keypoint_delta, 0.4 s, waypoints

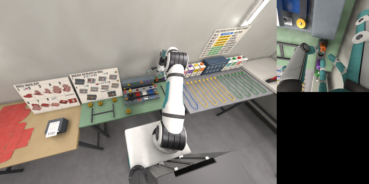R 215 730 750, -9 100 -2, 50 7 86, 34, tips 0 -25 146, 113 -37 129, 15 20 146, -15 20 146, -113 -36 129. Base. Head -14 54. Camera 837, 0 81 58, 100 0 0

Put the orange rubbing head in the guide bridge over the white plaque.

R500551499501500502500499502t500500500i500500500m500500500r500500500l500500500 B500500500
